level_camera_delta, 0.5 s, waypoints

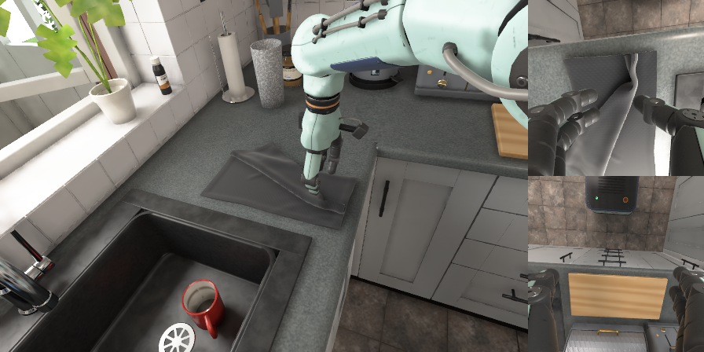R 698 190 349, 0 100 0, -91 0 41, 152, tips 0 -92 177, 15 90 178, -15 90 178. L 66 456 485, -2 100 3, -45 2 -89, 48, tips 0 36 177, 15 -35 178, -15 -34 178. Camera 1449, -9 67 74, 99 13 0

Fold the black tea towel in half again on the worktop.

R500500500500500500500 L405504682524558518499t500500500i500500500m500500501
